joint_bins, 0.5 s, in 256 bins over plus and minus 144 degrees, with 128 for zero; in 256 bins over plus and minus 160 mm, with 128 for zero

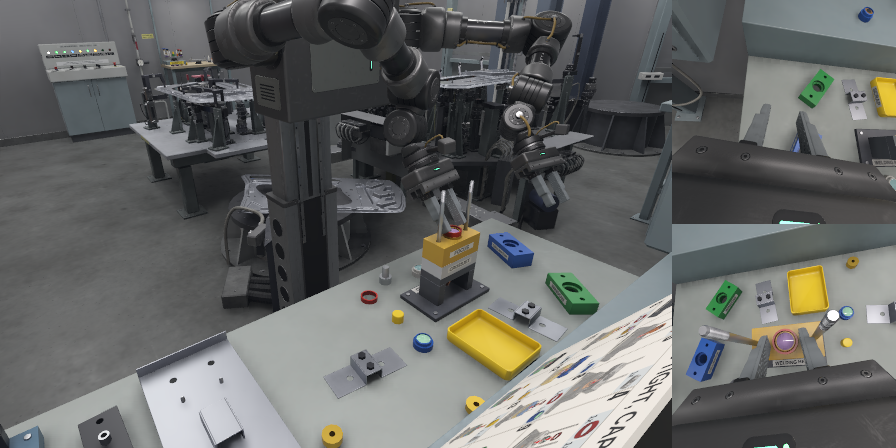R joints 101 -1 -126 115 -66 -40 22, 529 -75 171, 61 5 -79, 7 -100 0, 40. L joints 88 46 -121 116 -22 -48 -56, 581 238 152, 70 -14 -70, -19 -98 0, 37. Torso joints 893. Base. Camera 953 -681 528, -71 54 -45, 61 79 -2

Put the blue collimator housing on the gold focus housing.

133 127 126 140 123 127 142 95 112 128 126 128 160 128 94 177 127 128 128 128
